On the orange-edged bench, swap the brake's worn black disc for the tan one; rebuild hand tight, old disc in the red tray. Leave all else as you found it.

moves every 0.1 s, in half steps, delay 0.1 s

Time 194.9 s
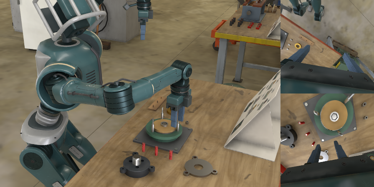C526 R540680549497600501554501584044e485626497 L505634686499600501503499600110e442594726

R547530414499492498500
R546538419497492500500
R544542426500492500500
R540544433500492500500e503516500
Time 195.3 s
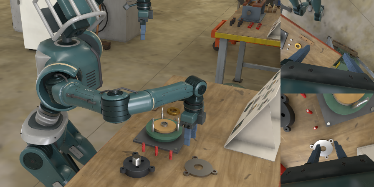C526 R550688531497600501548501588044e484631495 L505634686499600501503499600110e442594726

R530544447499494498500
R522540465499494498500
R514536477499494498500
R508528488499496498500
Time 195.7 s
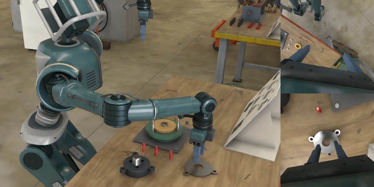C526 R555696522497600500544501590044e484633495 L505634686499600501503499600110e442594726

R502518496
hold
hold
hold
hold
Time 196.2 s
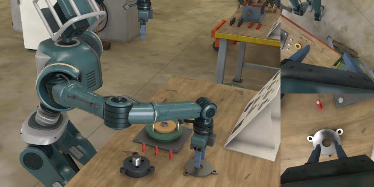C526 R555699521498600500543501590044e485635495 L505634686499600501503499600110e442594726

hold
R501500502500498500540
R501500502500498500540
R500500500500500500540
R500500500500500500540
R500500500500500500540
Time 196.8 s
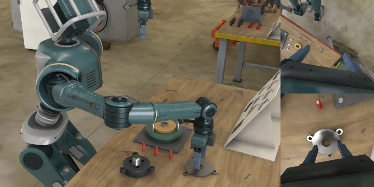C526 R555699521498600500543501590072e485635496 L505634686499600501503499600110e442594726

R500500500500500500534
hold
hold
hold
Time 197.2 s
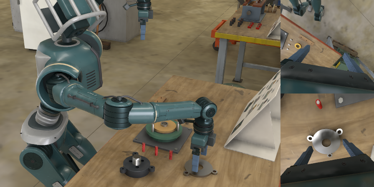C526 R555699521498600500543501590103e485635496 L505634686499600501503499600110e442594726

hold
R500508500
R499524498
R499530498
